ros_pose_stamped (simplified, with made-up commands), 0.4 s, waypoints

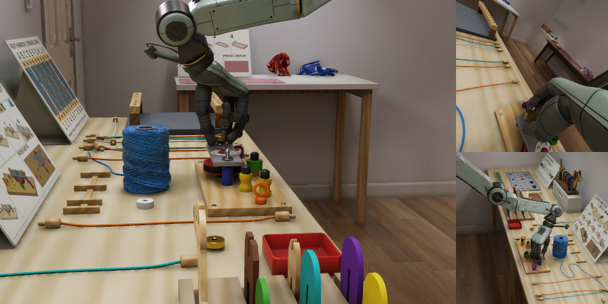R 626 -7 83, 0 0 -100, -71 -71 0, 21, tips 20 37 148, 31 77 150, 8 78 148, -13 48 75. Camera 514 1228 318, 7 -97 -21, -100 -8 1
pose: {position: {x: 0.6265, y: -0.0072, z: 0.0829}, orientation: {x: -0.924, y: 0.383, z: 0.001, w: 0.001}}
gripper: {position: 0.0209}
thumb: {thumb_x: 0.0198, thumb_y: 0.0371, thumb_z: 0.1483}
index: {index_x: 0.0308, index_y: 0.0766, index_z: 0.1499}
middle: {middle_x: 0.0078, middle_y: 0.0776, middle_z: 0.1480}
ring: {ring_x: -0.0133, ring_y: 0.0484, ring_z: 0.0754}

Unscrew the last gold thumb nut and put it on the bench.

pose: {position: {x: 0.6254, y: -0.0083, z: 0.0827}, orientation: {x: -0.929, y: 0.371, z: 0.001, w: 0.001}}
gripper: {position: 0.0052}
thumb: {thumb_x: 0.0216, thumb_y: 0.0620, thumb_z: 0.1404}
index: {index_x: 0.0285, index_y: 0.0625, index_z: 0.1459}
middle: {middle_x: 0.0077, middle_y: 0.0704, middle_z: 0.1459}
ring: {ring_x: -0.0133, ring_y: 0.0494, ring_z: 0.0703}
